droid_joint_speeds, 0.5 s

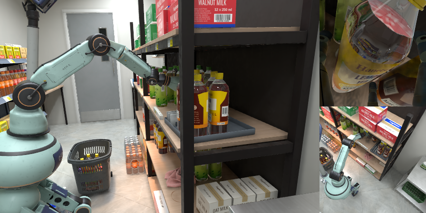R joints -16 42 76 47 -27 49, 793 149 1012, 95 -6 -32, -6 -100 0, 142, tips 0 -82 147, 71 41 147, -71 41 147. Torso joints 221. Base. Camera 292 -1009 1204, 24 94 -24, 97 -26 -4

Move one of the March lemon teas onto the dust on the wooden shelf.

[0.01, 0.03, -0.06, 0.04, 0.02, -0.04, 0.01, 0.000, 0.011, 0.001, -0.012, -0.007, 0.002, 0.012, -0.007, 0.002, 0.000, 0.000, 0.000, 0.000]
